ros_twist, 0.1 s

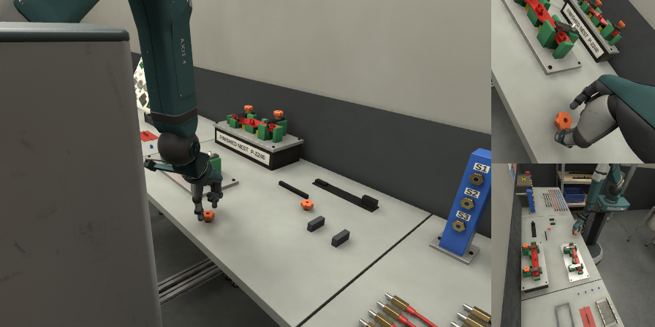R 285 -367 22, -1 0 -100, 50 -87 0, 28, tips 15 17 125, 15 77 126, 6 43 74. Base. Camera -302 -76 445, 75 -51 -42, -55 -83 3

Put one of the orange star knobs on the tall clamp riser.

twist: {linear: {x: 0.000, y: -0.005, z: -0.027}, angular: {x: 0.00, y: 0.00, z: 0.00}}
gripper: {position: 0.028}
thumb: {thumb_x: 0.000, thumb_y: 0.000, thumb_z: 0.000}
index: {index_x: 0.000, index_y: 0.000, index_z: 0.000}
middle: {middle_x: 0.000, middle_y: 0.000, middle_z: 0.000}
cmd_vel: {linear: {x: 0.000, y: 0.000}, angular: {z: 0.00}}
